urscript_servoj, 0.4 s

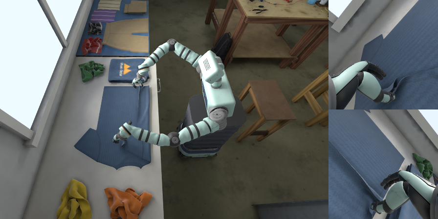R joints 112 62 -101 88 -111 66 -146, 639 -209 840, -24 -1 -97, 97 1 -24, 45, tips 12 11 104, 18 68 105, 3 69 105. L joints 87 42 -41 45 84 -90 43, 744 272 839, -21 0 -98, -98 -1 21, 45, tips 12 -11 105, 18 -68 106, 4 -68 105. Torso joints 130. Base. Camera 544 705 1932, -8 -53 -85, -100 6 6
servoj([1.9548, 1.0880, -1.7566, 1.5274, -1.9295, 1.1600, -2.5551]) # right
rq_move(112) # right
set_thumb([0.012, 0.011, 0.104]) # right
set_index([0.018, 0.068, 0.105]) # right
set_middle([0.003, 0.069, 0.105]) # right
servoj([1.5197, 0.7308, -0.7127, 0.7889, 1.4638, -1.5737, 0.7546]) # left
rq_move(114) # left
set_thumb([0.012, -0.011, 0.105]) # left
set_index([0.018, -0.068, 0.106]) # left
set_middle([0.004, -0.068, 0.105]) # left
set_torso([0.130])
set_base([0.000, 0.000, 0.0000])

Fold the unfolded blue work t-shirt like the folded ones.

servoj([1.9842, 1.1159, -1.7469, 1.5634, -2.0196, 1.1162, -2.4722]) # right
rq_move(109) # right
set_thumb([0.013, 0.010, 0.104]) # right
set_index([0.018, 0.069, 0.105]) # right
servoj([1.5345, 0.7483, -0.7043, 0.8208, 1.4069, -1.4971, 0.7449]) # left
rq_move(110) # left
set_thumb([0.012, -0.010, 0.105]) # left
set_middle([0.004, -0.069, 0.105]) # left
